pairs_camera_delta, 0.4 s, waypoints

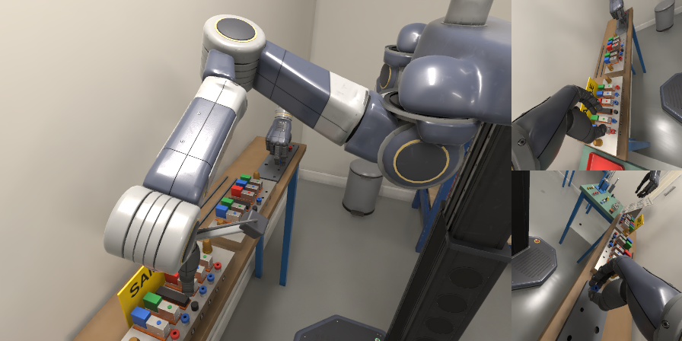R 89 -35 1054, -2 85 52, -29 49 -82, 6, tips 16 35 123, 24 55 125, 6 58 125, -10 42 56, -22 42 51. L -108 170 486, -1 85 52, 24 51 -82, 27, tips 15 -26 124, 24 -67 125, 6 -67 125, -10 -40 66, -21 -39 59. Base. Camera 581, 2 -85 -52

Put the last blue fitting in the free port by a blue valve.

R: position x=-30 y=+47 z=-77 rotation rx=+0.2 ry=-0.4 rz=-0.3 grip=-6 thumb thumb_x=+1 thumb_y=+11 thumb_z=-4 index index_x=-1 index_y=-6 index_z=-2 middle middle_x=+0 middle_y=-7 middle_z=-3 ring ring_x=-1 ring_y=+1 ring_z=-1 little little_x=+0 little_y=+0 little_z=+0 | L: position x=+0 y=+0 z=+0 grip=+1 thumb thumb_x=+0 thumb_y=+0 thumb_z=+0 ring ring_x=+0 ring_y=+0 ring_z=-1 little little_x=+0 little_y=+0 little_z=+0 | base forward=+0 left=+0 turn_left=+0.0
